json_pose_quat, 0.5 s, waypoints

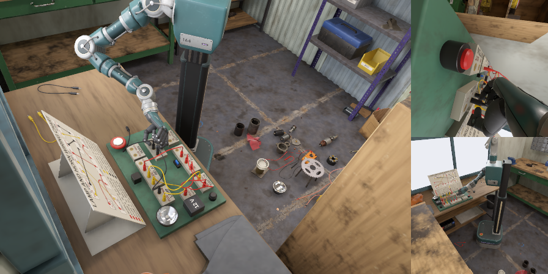R 470 -50 840, 86 -12 -50, 14 99 0, 9, tips 18 30 106, 18 64 108, 6 44 74, -10 41 65, -21 39 59. Base. Camera 1211 182 1791, -67 -3 -74, -19 97 14
{"arm": {"position": [0.470, -0.050, 0.840], "rotation": [0.498, 0.058, 0.864, -0.035], "gripper": 0.009, "thumb": [0.018, 0.030, 0.106], "index": [0.018, 0.064, 0.108], "middle": [0.006, 0.044, 0.074], "ring": [-0.010, 0.041, 0.065], "little": [-0.021, 0.039, 0.059]}, "base": [0.000, 0.000, 0.000]}

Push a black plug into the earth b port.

{"arm": {"position": [0.460, -0.048, 0.849], "index": [0.017, 0.065, 0.108], "middle": [0.006, 0.044, 0.075]}}
